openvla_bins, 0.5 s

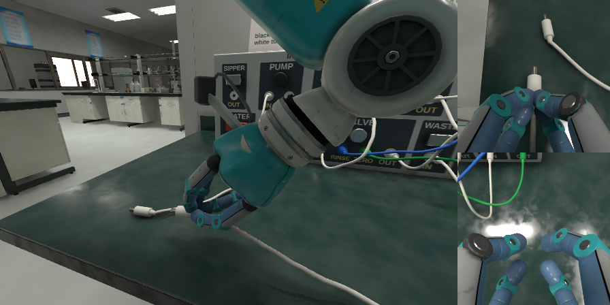R 469 -74 120, 18 60 78, 49 63 -60, 22, tips 0 -18 123, 18 0 123, 0 18 123, -18 0 123. L -37 66 234, -66 59 46, -22 -74 64, 2, tips 0 6 123, 6 0 124, 0 -10 124, -10 0 124. Base. Head 19 19. Camera 196, 0 -95 -33

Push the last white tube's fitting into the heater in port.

128 128 128 128 128 128 46 128 128 128 128 128 128 128 128 128 128 128 128 123 106 162 128 128 128 0 128 126 127 125 128 126 128 131 127 131 128 127 128 128 128 128 128
